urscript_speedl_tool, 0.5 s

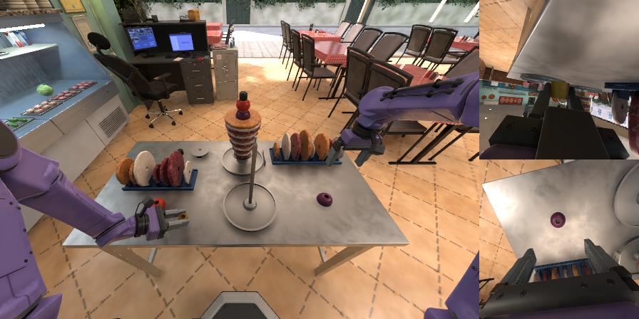R 369 402 394, 0 100 0, -100 0 0, 94. L -206 566 266, 73 55 42, -50 0 86, 33. Base. Head 0 45. Camera 618, 0 70 71, 100 0 0

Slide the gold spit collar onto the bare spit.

speedl(in_tool([0.000, 0.000, 0.000, 0.00, 0.00, 0.00]), a=5) # right
rq_move(0) # right
speedl(in_tool([-0.198, -0.010, -0.015, 0.25, 0.01, 0.16]), a=5) # left
rq_move(178) # left
set_base([0.000, 0.000, 0.000])
set_head([0.00, 0.00])
